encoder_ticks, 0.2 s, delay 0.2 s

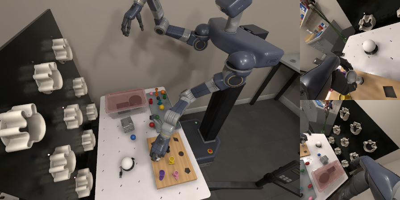R joints 23 110 -35 56 72 -110 3, 552 -151 571, 0 0 -100, 85 52 0, 96, tips 15 -12 123, 21 106 124, 4 106 125, -13 107 122, -28 104 102. L joints -25 44 68 90 -40 -69 -3, 529 397 104, 0 0 -100, -70 -71 0, 38, tips 15 -20 125, 24 -72 126, 6 -74 126, -10 -42 58, -22 -41 53. Torso joints 617. Base. Camera 605 750 881, -10 -70 -70, -98 17 -3
2310,3304,1654,2686,2873,802,2078,96,15,-12,123,21,106,124,4,106,125,-13,107,122,-28,104,102,1759,2554,2819,3075,1588,1266,2015,38,15,-20,125,24,-72,126,6,-74,126,-10,-42,58,-22,-41,53,617,0,0,2048

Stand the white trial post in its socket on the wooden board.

2310,3304,1654,2686,2873,802,2078,96,15,-12,123,21,106,124,4,106,125,-13,107,122,-28,104,102,1747,2539,2821,3086,1605,1273,2002,24,15,-22,124,24,-71,125,6,-72,125,-10,-41,61,-21,-40,56,617,0,0,2048
